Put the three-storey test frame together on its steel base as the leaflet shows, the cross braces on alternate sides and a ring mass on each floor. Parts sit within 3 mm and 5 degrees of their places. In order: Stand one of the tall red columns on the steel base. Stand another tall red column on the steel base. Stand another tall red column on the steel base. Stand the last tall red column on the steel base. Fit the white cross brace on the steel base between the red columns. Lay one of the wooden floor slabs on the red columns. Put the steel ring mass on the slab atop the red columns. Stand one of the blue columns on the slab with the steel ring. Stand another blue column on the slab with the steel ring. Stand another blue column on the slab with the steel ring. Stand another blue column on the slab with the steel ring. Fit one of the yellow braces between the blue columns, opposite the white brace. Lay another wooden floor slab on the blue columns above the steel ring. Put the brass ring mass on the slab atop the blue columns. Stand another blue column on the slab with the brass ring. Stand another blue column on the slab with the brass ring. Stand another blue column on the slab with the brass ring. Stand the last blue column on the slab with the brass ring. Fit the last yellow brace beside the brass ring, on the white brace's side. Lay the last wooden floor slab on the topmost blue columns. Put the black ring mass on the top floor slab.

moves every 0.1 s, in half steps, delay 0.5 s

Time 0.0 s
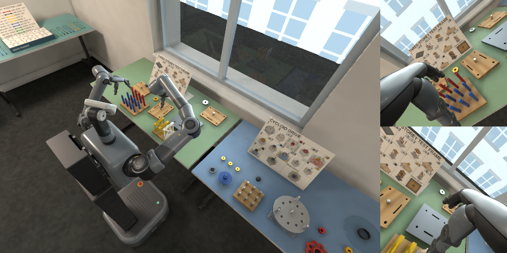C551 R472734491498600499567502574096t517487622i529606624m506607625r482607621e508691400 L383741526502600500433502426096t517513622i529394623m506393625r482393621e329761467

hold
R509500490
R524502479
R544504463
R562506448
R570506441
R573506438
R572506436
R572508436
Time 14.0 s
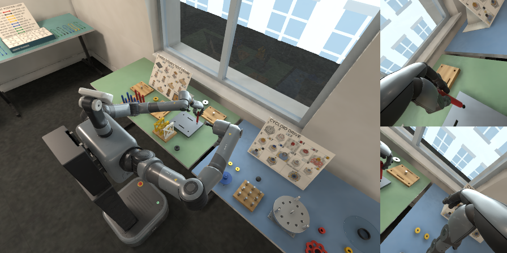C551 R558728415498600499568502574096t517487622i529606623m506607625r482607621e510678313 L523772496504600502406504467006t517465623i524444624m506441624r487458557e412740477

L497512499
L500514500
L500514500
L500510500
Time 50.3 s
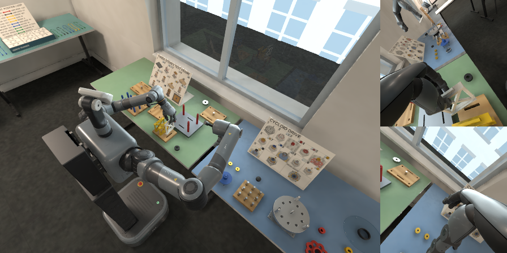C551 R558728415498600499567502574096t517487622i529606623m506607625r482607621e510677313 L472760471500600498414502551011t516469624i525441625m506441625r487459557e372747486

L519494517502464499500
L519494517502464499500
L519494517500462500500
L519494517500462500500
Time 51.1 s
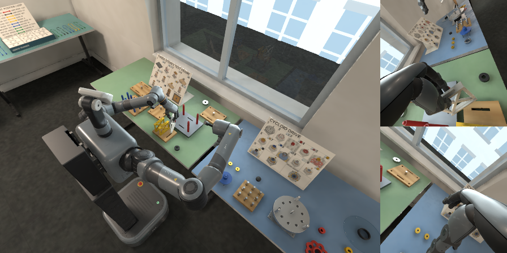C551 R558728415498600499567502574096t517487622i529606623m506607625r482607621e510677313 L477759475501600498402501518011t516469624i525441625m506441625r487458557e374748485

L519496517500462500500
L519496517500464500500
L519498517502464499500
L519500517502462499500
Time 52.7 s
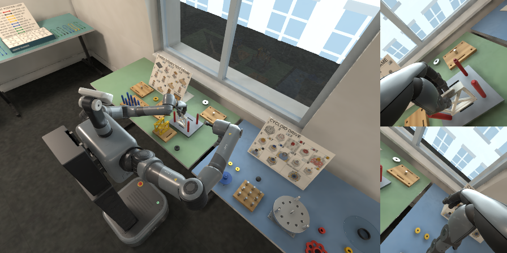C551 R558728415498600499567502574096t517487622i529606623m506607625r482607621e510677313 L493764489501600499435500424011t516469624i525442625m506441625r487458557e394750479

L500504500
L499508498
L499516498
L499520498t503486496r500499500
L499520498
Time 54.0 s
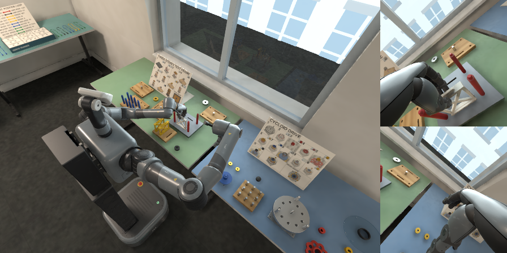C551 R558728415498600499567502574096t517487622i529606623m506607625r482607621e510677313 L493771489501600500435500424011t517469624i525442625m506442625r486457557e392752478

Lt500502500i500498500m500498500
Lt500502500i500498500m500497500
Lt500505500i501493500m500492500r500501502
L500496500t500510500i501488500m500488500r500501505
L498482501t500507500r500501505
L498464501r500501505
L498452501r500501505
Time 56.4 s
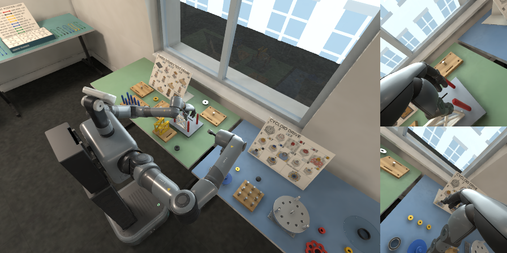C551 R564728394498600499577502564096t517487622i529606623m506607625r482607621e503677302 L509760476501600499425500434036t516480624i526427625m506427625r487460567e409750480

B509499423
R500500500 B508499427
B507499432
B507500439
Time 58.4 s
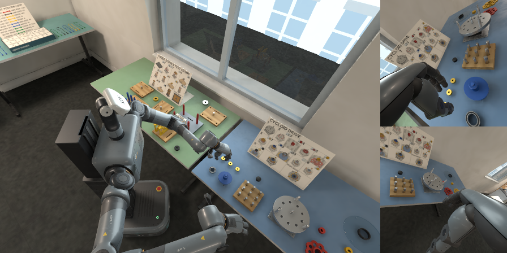C551 R551728298498600500600502506096t517487622i529606623m506607625r482607621e445678259 L556760398500600499400500491036t516480624i526427625m506427625r487460567e479750458

L499514609500508500500
L496516608500506500500e446490558
L496514608499506498500
L498514607499506498500
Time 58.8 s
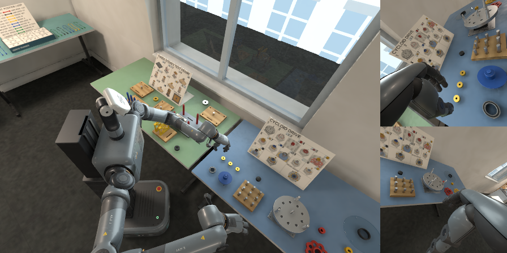C551 R551728298498600500600502506096t517487622i529606623m506607625r482607621e446678259 L556762418500600499400500495036t516480624i526427625m506427625r487460567e472751469

L499514604500506500500
L499512603500506500500
L499514604502506499500
L500514606502506499500
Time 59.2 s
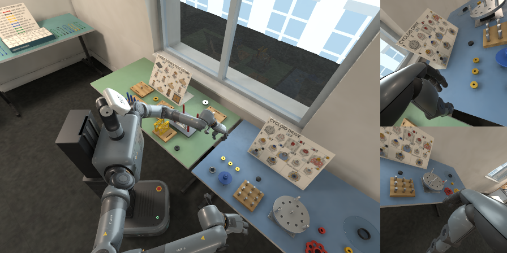C551 R551728298498600501600502506096t517487622i529606623m506607625r482607621e445678259 L556765441500600499400500501036t516480624i526427625m506427625r487460567e461750482

L500514606500506500500
L502516606500506500500
L501518604500506500500
L501520604500506500500
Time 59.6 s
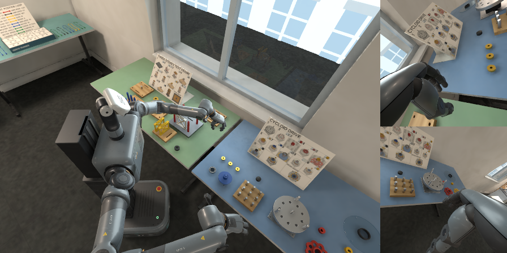C551 R551728298498600501600502506096t517487622i529606623m506607625r482607621e445678259 L555768462501600498400501506036t516480624i526427625m506427625r487460567e451747490

L506526604499508498500
L508528604501508497500
L503534597502506499500
L500540583500504500500
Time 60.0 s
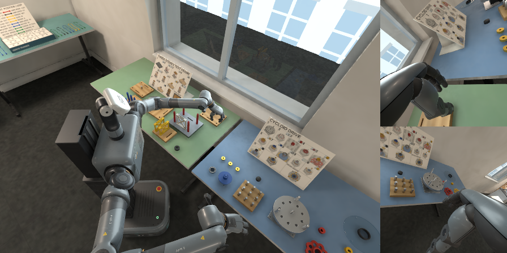C551 R551728298498600500600502506096t517487622i529606623m506607625r482607621e445678259 L556772485501600499401501511036t516480624i526427625m506427625r487460567e446743495

L499544556500502500500
L499540528502502499500
L500524511
hold
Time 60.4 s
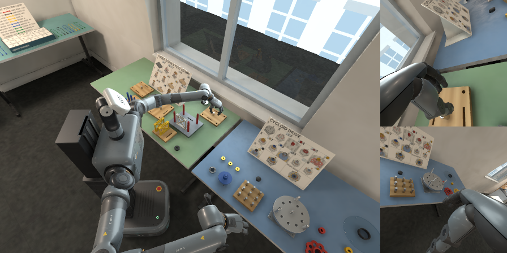C551 R551728298498600500600502506096t517487622i529606623m506607625r482607621e445678259 L557778511501600498401502517036t516480624i526427625m506427625r487460567e448739497

hold
hold
L498518501t500496500i500503500m500503500
L496536499t500494500i500505500m500505500
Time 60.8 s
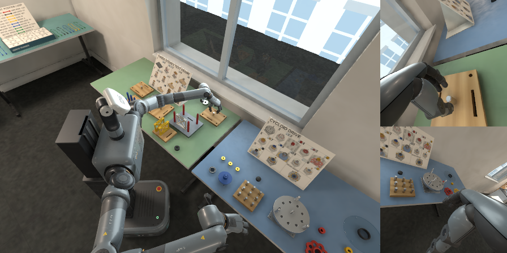C551 R551728298498600500600502506096t517487622i529606623m506607625r482607621e445678259 L557787521501600498402502519036t516480624i526427625m506427625r487460567e452738496

L497538499m500505500
L499530498t500495500i500505500m500506500
L500514500t500495500i500505500m500506500
L498504501i500505500m500506500
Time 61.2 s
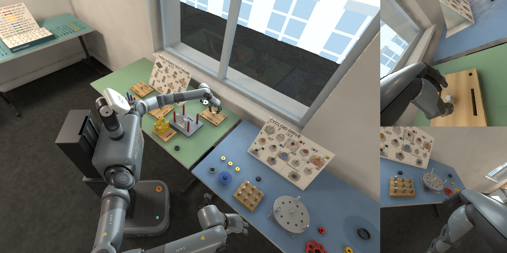C551 R551728298498600500600502506096t517487622i529606623m506607625r482607621e445678259 L557787522501600499402502519036t516480624i526427625m506427625r487460567e452738496

Lt500495500i500505500m500506500
Lt500495500i500505500m500506500
L500500500t500495500i500505500m500506500
Lt500495500i500505500m500501499
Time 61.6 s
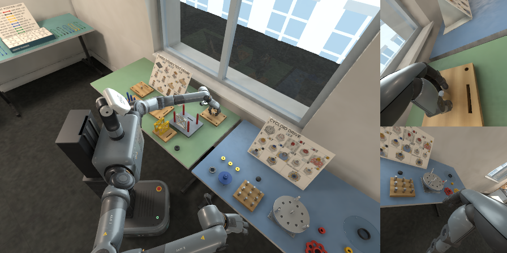C551 R551728298498600500600502506096t517487622i529606623m506607625r482607621e445678259 L556795521501600498402502519024t516473624i525433625m506434625r487460567e453741494

Lt500499500i499505500
Lt500498499i500501500m500503499
Lt502486495i500506497m500510497r500500499
Lt503476491i499511495m500514495r500500497
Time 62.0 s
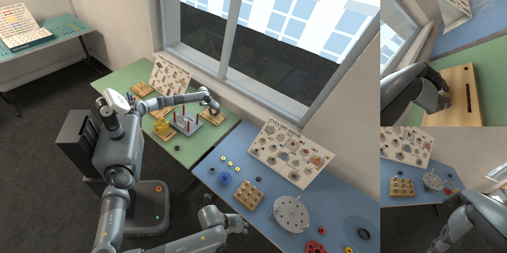C551 R551728298498600500600502506096t517487622i529606623m506607625r482607621e445678259 L556795521501600499402502519012t517468624i525439625m506440625r487460567e453741494

L500498500t503475490i499512495m500513494
L502490499500498500500r500500497
L504480499t503475490m500513494r500500497
L502462499t503473489i499513495m500514493r500500497
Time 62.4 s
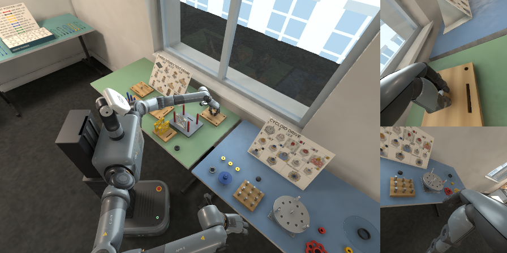C551 R551728298498600500600502506096t517487622i529606623m506607625r482607621e445678259 L556795521501600499402502519009t516467624i525441625m506441625r487460567e453741494

L497446499t504470487i499515494m500516492r500500497
L490426495t504469485i499516493m500517491r500500497
L483414493
L473412491r500499497
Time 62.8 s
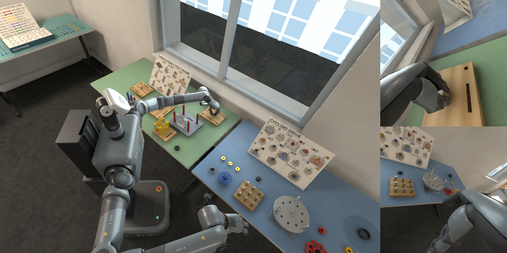C551 R551728298498600500600502506096t517487622i529606623m506607625r482607621e446678259 L556794521501600498402501518006t517465623i524442624m506443625r487460563e452741494

L467416486498500501500
L460426483
L457440481
L472466487t504470486r500499499
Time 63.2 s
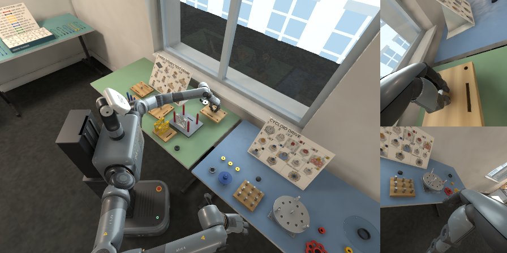C551 R551728298498600500600502506096t517487622i529606623m506607625r482607621e446678259 L555781521501600499402502518005t517464623i524442624m506442625r487460560e450738497

hold
hold
hold
L485488495
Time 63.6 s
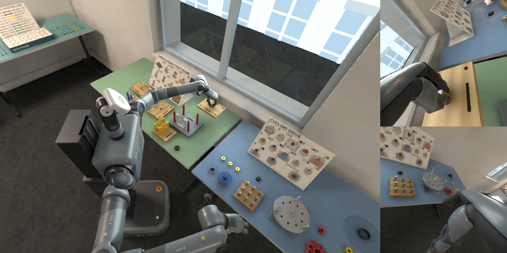C551 R551728298498600500600502506096t517487622i529606623m506607625r482607621e446678259 L547765518501600498402502518005t517464623i524442624m506442625r487459557e442734501

L466476487
L446466479501500497500
L430458472
L420450467501502497500
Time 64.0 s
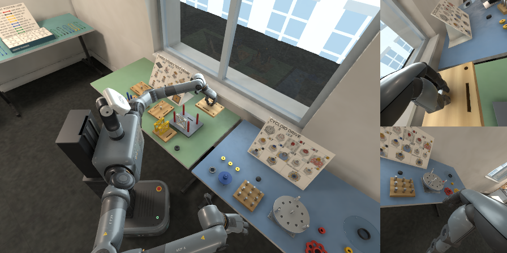C551 R551728298498600500600502506096t517487622i529606623m506607625r482607621e446678259 L545762517501600498402501518005t517464623i524442624m506442625r486458556e439733503

L415444465501502497500
L411446464
L407454466500500500500
L405472466501500497500
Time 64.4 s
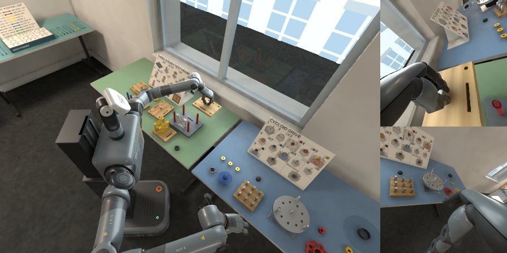C551 R551728298498600500600502506096t517487622i529606623m506607625r482607621e445678259 L537757513502600499402503518005t517464623i524442624m506442625r486458556e432733503

L409496465501502497500
L429530474
L456558484
L478560493
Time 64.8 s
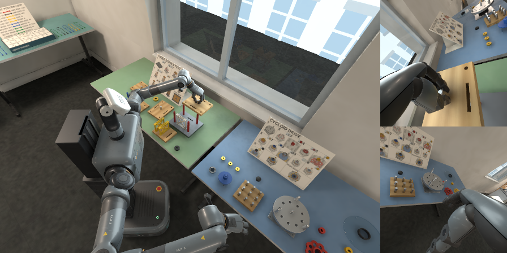C551 R551728298498600500600502506096t517487622i529606623m506607625r482607621e446678259 L518746506505600500402505519005t517464623i524442624m506442625r486458556e416734503

L493544498
L498522501
hold
L499498498
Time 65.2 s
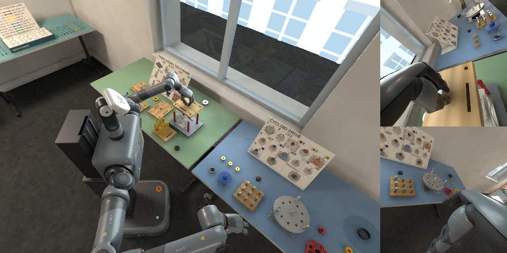C551 R551728298498600501600502506096t517487622i529606623m506607625r482607621e446678259 L501749500507600501402507520005t517464623i524442624m506442625r486458556e400741495

hold
hold
hold
L499500498501498497500
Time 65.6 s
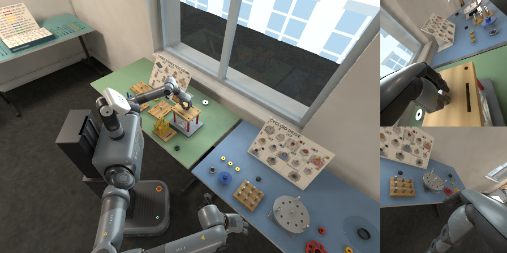C551 R551728298498600500600502506096t517487622i529606623m506607625r482607621e446678259 L499757499506600500402506520005t517464623i524442624m506442625r486458556e395744490

L499504498
L499508498501498497500
L500512500
L500514500
L500514500
L500512500
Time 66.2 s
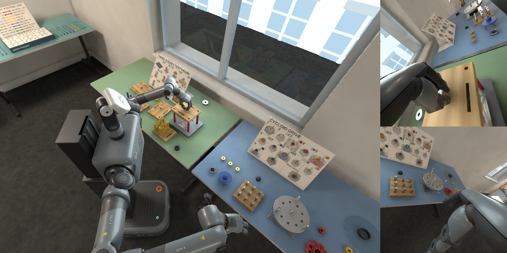C551 R551728298498600500600502506096t517487622i529606623m506607625r482607621e445678259 L499757499507600501402507519005t517464623i524442624m506442625r486458556e394745489

L500508500
L500504500
hold
hold
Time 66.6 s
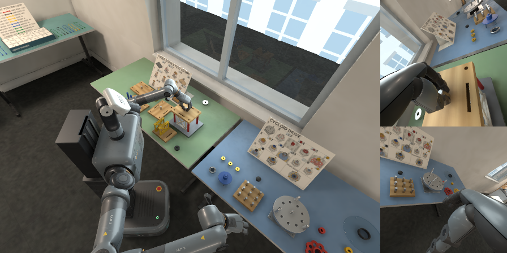C551 R551728298498600500600502506096t517487622i529606623m506607625r482607621e445678259 L499761499508600501402507518005t517464623i524442624m506442625r486458556e393745488

hold
Lt502485495i499508497m500509496
L501500502t500499500i500501500m500501500
Lt500501500i500499500m500499500
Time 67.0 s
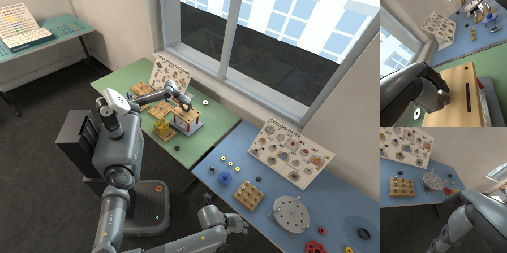C551 R551728298498600500600502506096t517487622i529606623m506607625r482607621e446678259 L499762499508600501402508518005t516464623i524442624m506442625r486458556e393746487

Lt500501500i500498500m500498500
Lt500501499i500498499m500498499
Lt500502500i500498500m500497500
Lt500508500i501491500m500491499r500501504
L502496499t500515500i501485500m500486499r500502506
L501476497t500517500i502482500m500484499r500502508
L503456501t500518500i502482500m500483500
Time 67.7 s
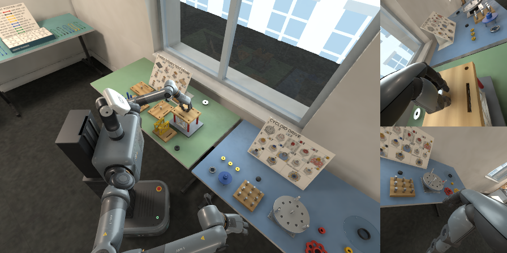C551 R551728298498600500600502506096t517487622i529606623m506607625r482607621e446678259 L500762499508600501402507519009t517466624i525440625m506441626r486458556e393746488

L514452522500492500500t500517500i502483500m500483500r500500504
L530460549501484502500t500517500i501485500m500484500
L545488567499476503500i501491500r500500502
L553518577499472503500t500506500
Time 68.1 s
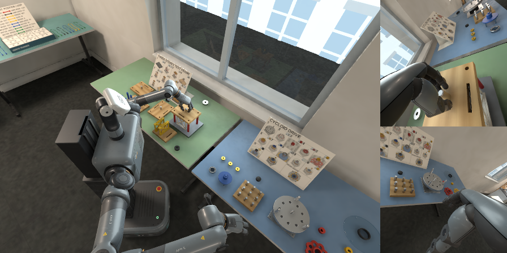C551 R551728298498600500600502506096t517487622i529606623m506607625r482607621e445678259 L500761499508600501402507518030t517476623i526429624m506430624r487459561e393746488

L556534578498472501500
L556540578498472501500
L555544576500472500500
L554546572501472502500
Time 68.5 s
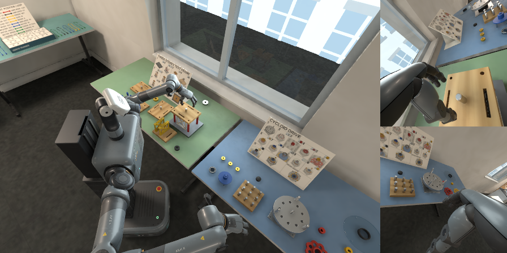C551 R551728298498600500600502506096t517487622i529606623m506607625r482607621e445678259 L504752506507600502401507510071t516497624i528408625m506409624r487460566e399743493

L549548572501472502500
L547550572500472500500
L547552572500472500500
L547552570500472500500
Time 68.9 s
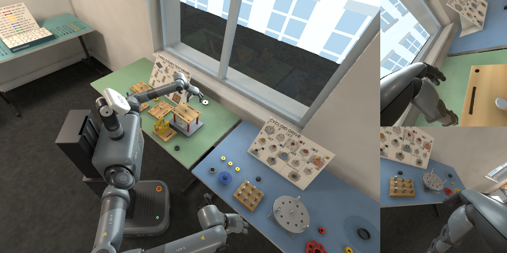C551 R551728298498600500600502506096t517487622i529606623m506607625r482607621e445678259 L516760523505600501401505489077t516500624i528407625m506406624r487460567e409741498

L547556570500474500500
L547560566500474500500
L543564559502476499500
L537566550502482499500
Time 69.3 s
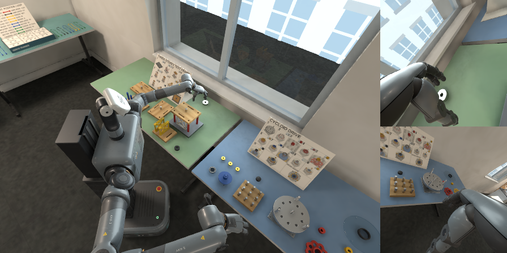C551 R551728298498600500600502506096t517487622i529606623m506607625r482607621e445678259 L527770538503600500405503468077t516500624i528407625m506406624r487460567e422741500

L524560532502488499500
L511548513
L503528501
L500510500
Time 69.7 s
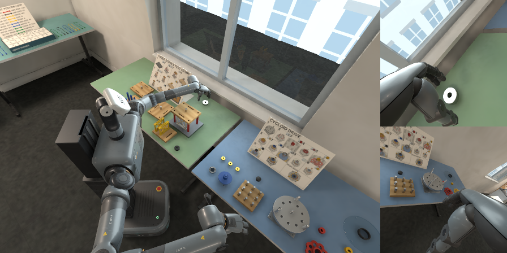C551 R551728298498600500600502506096t517487622i529606623m506607625r482607621e445678259 L537782553502600499413501450077t516500624i528407625m506406624r487460567e438740499

hold
hold
hold
hold
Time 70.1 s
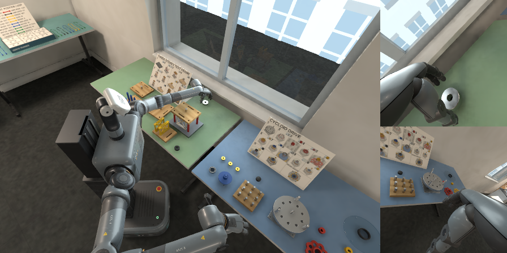C551 R551728298498600500600502506096t517487622i529606623m506607625r482607621e445678259 L542794559502600499417501444077t516500624i528407625m506406624r487460567e450741495

L500516500t500495500i500505500m500505500
L500532500498498501500
L502528499i500505500m500505500
L502516499t500496500i500505500m500505500
Lt500496500i500505500m500505500
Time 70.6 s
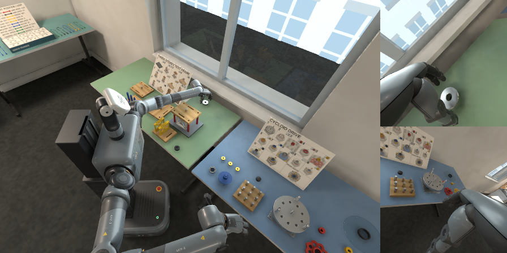C551 R551728298498600500600502506096t517487622i529606623m506607625r482607621e445678259 L542794559502600500417502444077t516500624i528407625m506406624r487460567e450741495

Lt500496500i500505500m500505500
Lt500496500i500505500m500505500
L498500501t500496500i500505500m500505500
Lt500496500i500505500m500505500
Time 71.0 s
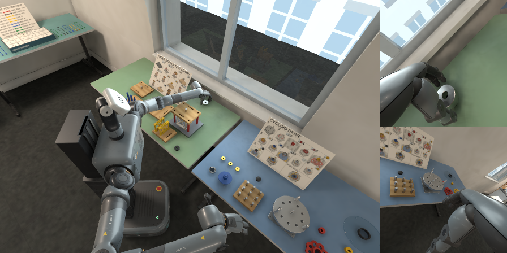C551 R551728298498600500600502506096t517487622i529606623m506607625r482607621e446678259 L542799559502600499418501443068t516496624i527411625m506411624r487460567e452742494

L500500500t500496500i500505500m500505500
Lt500496500i500505500m500505500
Lt500496500i500505500m500505500
Lt500496500i500499500m500505500
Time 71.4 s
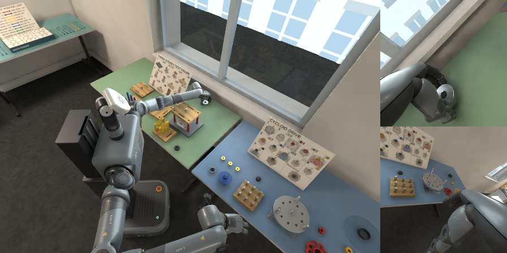C551 R551728298498600500600502506096t517487622i529606623m506607625r482607621e446678259 L542799559502600499418501443059t517492624i527417625m506417624r487460567e452742494

Lt500495500i500502500m500502500
Lt501485498i499507499m500506498r500500498
Lt502476496i499512498m500510497r500500497
L500498500t502474494i499513497m500512496
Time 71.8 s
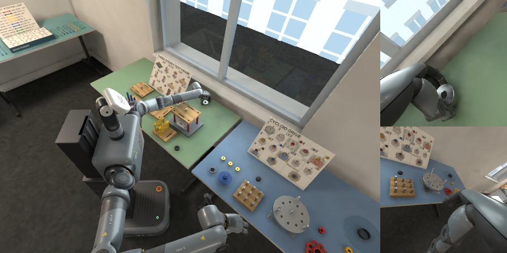C551 R551728298498600500600502506096t517487622i529606623m506607625r482607621e445678259 L542800559502600499418501443048t517487624i526422625m506422624r487460567e452742494

L500490500501500497500t502472494i499515497m500514496r500500497
L499476498501502497500r500500497
L495458493502504499500
L490446484500508500500t503473494r500500497
L480440469500514500500
L475442460500518500500
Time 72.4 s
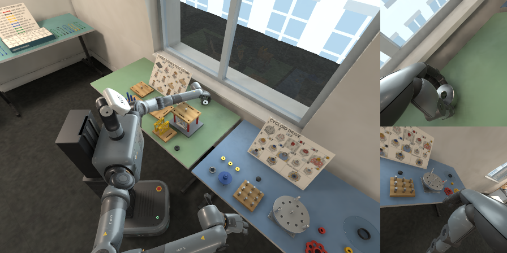C551 R551728298498600500600502506096t517487622i529606623m506607625r482607621e446678259 L542800559502600499418501443044t516485624i526424625m506424624r487460564e452742494

L482462473500514500500r500499497
hold
hold
hold
